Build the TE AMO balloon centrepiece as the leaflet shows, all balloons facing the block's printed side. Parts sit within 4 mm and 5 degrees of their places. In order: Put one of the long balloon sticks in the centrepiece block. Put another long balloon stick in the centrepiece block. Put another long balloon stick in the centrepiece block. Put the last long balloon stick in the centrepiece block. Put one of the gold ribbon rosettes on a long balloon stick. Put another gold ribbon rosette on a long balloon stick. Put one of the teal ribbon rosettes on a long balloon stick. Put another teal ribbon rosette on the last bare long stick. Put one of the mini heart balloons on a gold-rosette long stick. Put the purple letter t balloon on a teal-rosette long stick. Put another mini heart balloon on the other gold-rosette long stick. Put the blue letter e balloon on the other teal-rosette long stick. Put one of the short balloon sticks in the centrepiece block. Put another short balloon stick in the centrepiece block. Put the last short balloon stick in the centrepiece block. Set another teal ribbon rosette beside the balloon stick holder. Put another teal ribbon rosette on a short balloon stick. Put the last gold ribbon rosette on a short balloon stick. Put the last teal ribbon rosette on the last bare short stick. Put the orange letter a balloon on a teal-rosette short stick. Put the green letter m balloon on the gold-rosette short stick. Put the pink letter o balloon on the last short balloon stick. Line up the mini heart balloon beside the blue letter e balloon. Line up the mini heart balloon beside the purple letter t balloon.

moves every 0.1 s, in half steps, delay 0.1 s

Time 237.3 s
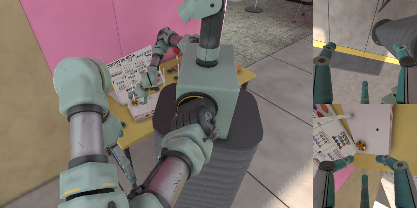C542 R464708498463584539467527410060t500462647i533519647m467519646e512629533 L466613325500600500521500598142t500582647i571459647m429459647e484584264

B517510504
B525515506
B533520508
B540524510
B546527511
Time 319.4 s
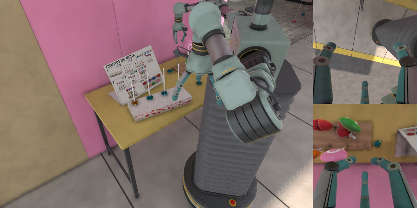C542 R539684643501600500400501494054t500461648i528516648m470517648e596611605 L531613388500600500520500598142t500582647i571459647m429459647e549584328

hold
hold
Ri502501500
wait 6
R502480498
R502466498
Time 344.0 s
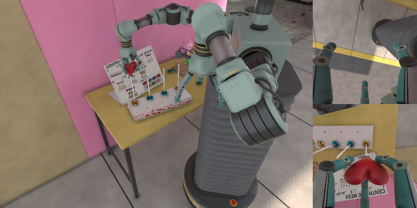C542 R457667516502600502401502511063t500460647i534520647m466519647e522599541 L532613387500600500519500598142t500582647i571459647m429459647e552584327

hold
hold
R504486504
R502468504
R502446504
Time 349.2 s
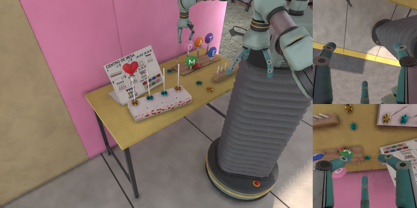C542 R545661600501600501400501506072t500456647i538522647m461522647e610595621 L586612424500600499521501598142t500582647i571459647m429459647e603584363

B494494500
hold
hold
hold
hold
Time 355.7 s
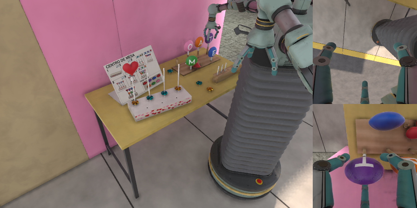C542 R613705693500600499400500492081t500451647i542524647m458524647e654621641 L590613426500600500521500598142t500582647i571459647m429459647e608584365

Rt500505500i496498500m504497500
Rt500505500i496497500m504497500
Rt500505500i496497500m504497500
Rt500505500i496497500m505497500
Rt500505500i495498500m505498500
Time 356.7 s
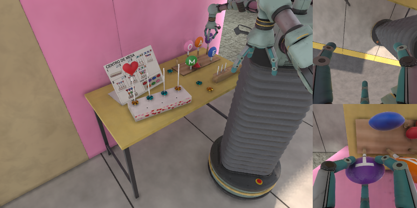C542 R613705693500600499400500492053t500466647i531518647m470517647e654621641 L590613426500600500521500598142t500582647i571459647m429459647e608584365

Rt500501499i498499499m502498499
Rt500503499i495498499m506496498
hold
Ri496499499
Rm505497498
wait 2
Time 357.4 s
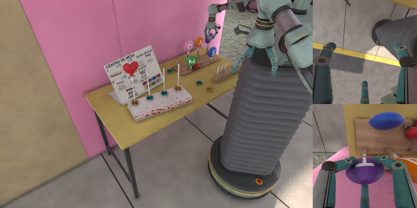C542 R613705693500600499400500492050t500467647i529516647m471517647e654621641 L590613426500600500521500598142t500582647i571459647m429459647e608584365

R504484498
R504472498
R502460498
R500452498
R500442498
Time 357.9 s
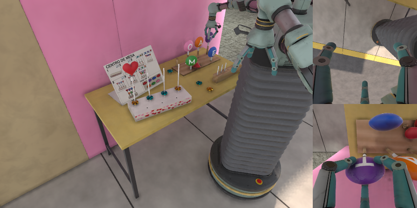C542 R613702693500600499400500492050t500468647i529516646m471517647e655619641 L590613426500600500521500598142t500582647i571459647m429459647e608584365

R500434498
R502432498
R504438496
R504456496
Ri496500499
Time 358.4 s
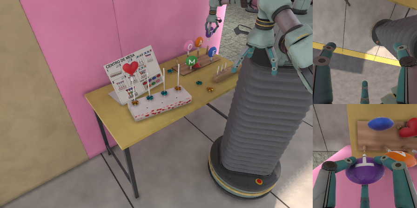C542 R613690693500600499400500492050t500468647i529516646m471517647e659614642 L590613426500600500521500598142t500582647i571459647m429459647e608584365

hold
hold
hold
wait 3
R497474486
R490448471
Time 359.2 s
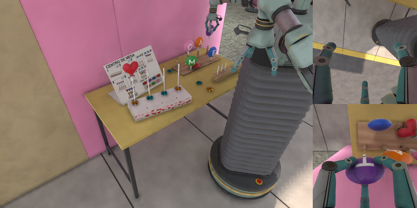C542 R613687693500600499400500492050t500468647i529516646m471517647e660613642 L590613426500600500521500598142t500582647i571459647m429459647e608584365

R479420447500502502500
R469406428
R460412404500504500500
R453432389500506500500
R444464377498506500500e498486498
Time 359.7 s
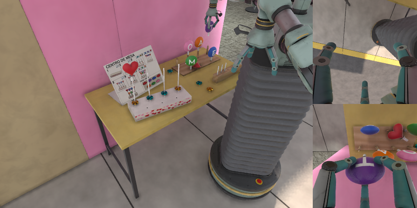C542 R608674682499600499400499494050t500468647i529517646m471517647e667609643 L590613426500600500521500598142t500582647i571459647m429459647e608584365

R438492372498506500500e482490497
R430514374498506500500e460492499
R422526385498506500500e444496496
R424524407
R431516430498504500500
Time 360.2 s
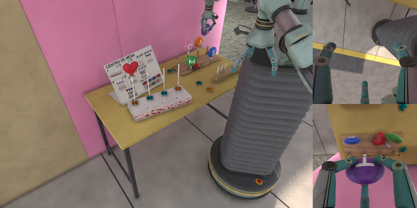C542 R593673656500600499400500498050t500468647i529516646m471517647e661607642 L590613426500600500521500598142t500582647i571459647m429459647e608584365

R453506457
hold
hold
R502498498
hold
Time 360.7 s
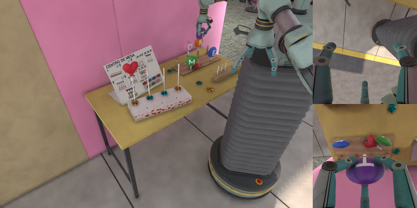C542 R585674649500600499400500500050t500468647i529516646m471517647e655607642 L589613426500600500521500598142t500582647i571459647m429459647e608584365

hold
hold
B501501500
B504506500
B512514500
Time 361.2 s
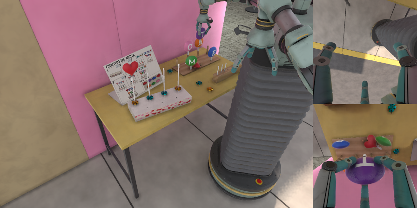C542 R585674649500600498400500500050t500468647i529516646m471517647e655607641 L590613426500600500521500598142t500582647i571459647m429459647e608584365

B520525500
B528534501
B534542501
B538547501
B539549501
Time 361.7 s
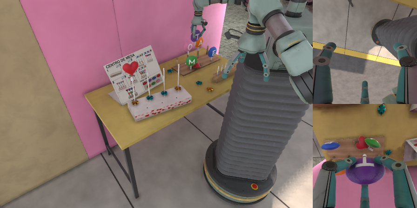C542 R570674638499600498400499500050t500468647i529516646m471517647e639607630 L576612414500600500521500598142t500582647i571459647m429459647e594585353

B538547501
B535544500
B531539500
B525531501
B518522501
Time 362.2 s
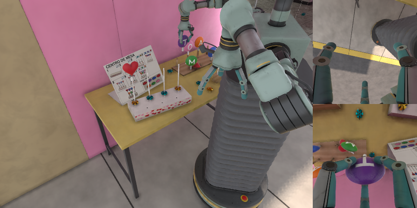C542 R543674615500600499400500499050t500468647i529516646m471517647e613607608 L549613392500600500521500598142t500582647i571459647m429459647e567584331

B509512500
hold
hold
hold
hold
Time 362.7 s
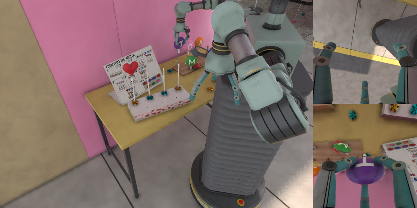C542 R540674612500600499400500499050t500468647i529516646m471517647e610607605 L545613389500600500521500598142t500582647i571459647m429459647e564584329

hold
hold
hold
hold
hold
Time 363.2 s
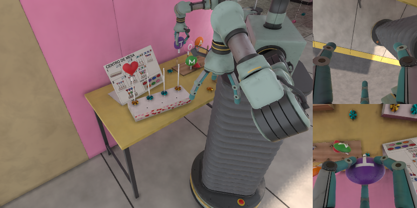C542 R539674612500600499400500499050t500468647i529516646m471517647e609607605 L545613389500600500521500598142t500582647i571459647m429459647e564584329

hold
hold
hold
hold
R486490477
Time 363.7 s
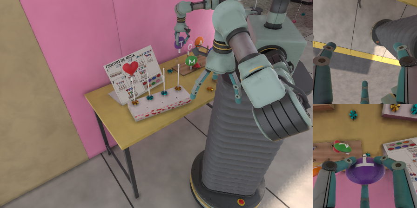C542 R540674613500600498400500499050t500468647i529516646m471517647e609607605 L545613389500600500521500598142t500582647i571459647m429459647e564584329

R473484454500502500500
R455472425
R442466404500504500500
R435458390500504500500
R434456382500504500500
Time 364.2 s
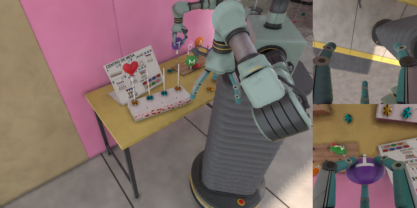C542 R532671601500600498400500501050t500468647i529516646m471517647e601604603 L545613389500600500521500598142t500582647i571459647m429459647e564584329

R434456382498504500500
R434454384498506500500
R432452386
R430448386498506500500
R428450384e406456442
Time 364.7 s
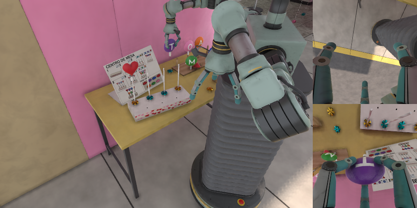C542 R517662577500600498400500504050t500468647i529516646m471517647e584598596 L545613389500600500521500598142t500582647i571459647m429459647e564584329

R426452385500504500500
R426452385500504502500
R428450384498506502500
R430450384498506502500
R434450384498506500500
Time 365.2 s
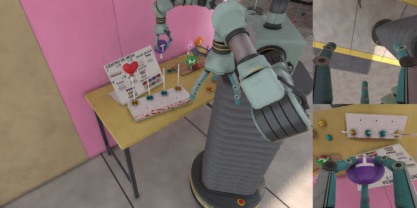C542 R501652554499600497400500508050t500468647i529516646m471517647e565589582 L545613389500600500521500598142t500582647i571459647m429459647e564584329

R434450384500506500500
R432456384500506500500
R433472388498508502500
R437492398498508502500
R457518429498508502500
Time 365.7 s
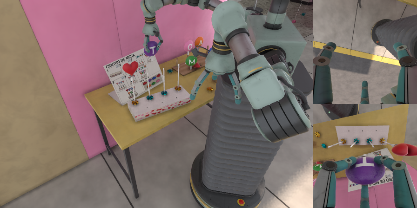C542 R488644533500600497401500512050t500468647i529516646m471517647e552584566 L545613389500600500521500598142t500582647i571459647m429459647e564584329

R477536459
R493532486
R500518498
hold
hold
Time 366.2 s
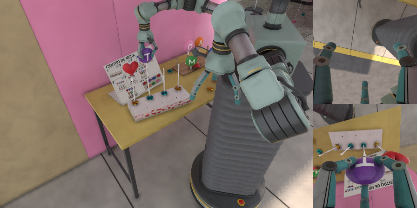C542 R482649524499600497401500515050t500468647i529516646m471517647e546587558 L545613389500600500521500598142t500582647i571459647m429459647e564584329

R504498500
hold
hold
hold
hold
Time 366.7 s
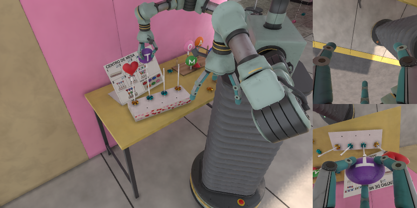C542 R482650523499600496401499515050t500468647i529516646m471517647e546587558 L545613388500600500521500598142t500582647i571459647m429459647e564584329

hold
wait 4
R504498506
hold
R506498506
hold
